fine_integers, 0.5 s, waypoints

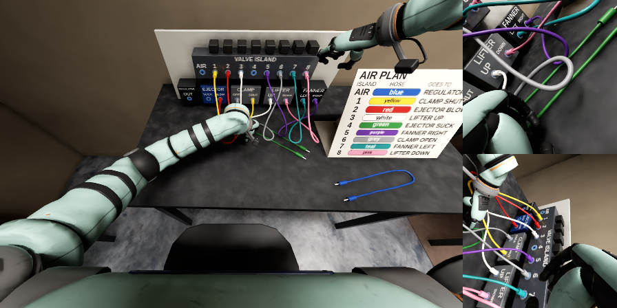R 546 -272 293, 43 -15 -89, 43 90 5, 14, tips 14 21 90, 14 57 91, 6 37 62. L 515 -82 16, 0 0 -100, -81 59 0, 12, tips 14 -22 91, 14 -57 92, 5 -36 62. Base. Head 0 52. Camera 123 -2 522, 53 0 -85, 0 -100 0
54576,-27183,29265,5985,25961,-740,1393,1435,2057,9029,1419,5742,9139,566,3678,6192,51509,-8160,1594,14224,-27994,17,1206,1420,-2207,9069,1421,-5698,9158,519,-3648,6224,0,0,0,10,9078

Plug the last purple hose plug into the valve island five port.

54562,-27178,29268,5984,25962,-742,1477,1423,2044,9034,1407,5736,9141,567,3711,6156,55303,-10397,519,14226,-27992,24,1208,1425,-2185,9079,1422,-5596,9158,517,-3650,6236,16,-2,1,19,9078
